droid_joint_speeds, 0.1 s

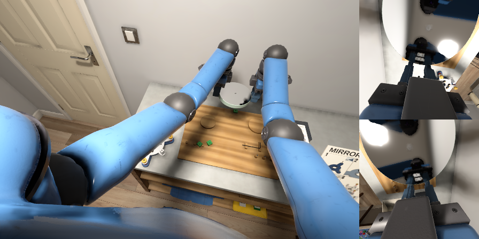R joints -7 56 47 -1 -103 -89, 717 -145 242, 0 -2 -100, 100 10 0, 30. L joints -17 59 42 -1 -101 -68, 700 31 241, -1 2 -100, -100 -10 0, 30. Torso joints 798. Base. Camera 100 23 851, 53 17 -83, 31 -95 0

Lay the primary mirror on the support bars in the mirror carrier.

[-0.02, 0.00, 0.01, -0.01, -0.01, 0.01, 0.68, 0.01, -0.03, 0.06, 0.01, -0.03, -0.01, 0.68, 0.000, -0.009, 0.039, 0.00]
